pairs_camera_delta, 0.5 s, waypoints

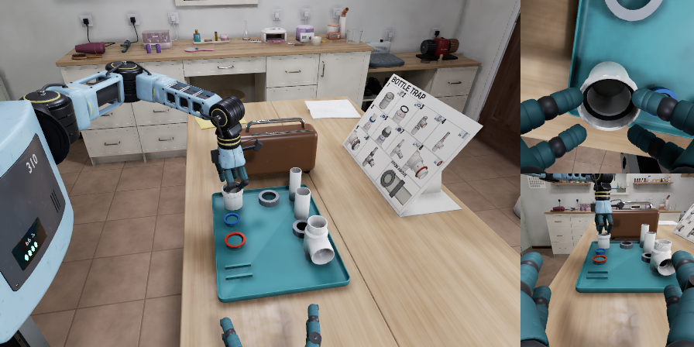R 16 231 498, -16 -54 82, 99 -10 13, 112, tips 19 -66 131, 19 66 131, -19 66 131, -19 -66 131. L -79 37 924, 1 83 55, 38 51 -77, 36, tips 19 26 111, 19 -26 111, -19 -26 111, -19 26 111. Base. Camera 608, -1 -83 -55

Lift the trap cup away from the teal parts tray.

R: position x=+0 y=+0 z=+0 thumb thumb_x=+0 thumb_y=+0 thumb_z=+0 index index_x=+0 index_y=+0 index_z=+0 middle middle_x=+0 middle_y=+0 middle_z=+0 ring ring_x=+0 ring_y=+0 ring_z=+0 | L: position x=+0 y=-9 z=-7 rotation rx=+0.0 ry=-0.5 rz=-0.3 grip=+3 thumb thumb_x=+0 thumb_y=+2 thumb_z=+2 index index_x=+0 index_y=-2 index_z=+2 middle middle_x=+0 middle_y=-3 middle_z=+2 ring ring_x=+0 ring_y=+2 ring_z=+2 | base forward=+0 left=+0 turn_left=+0.0
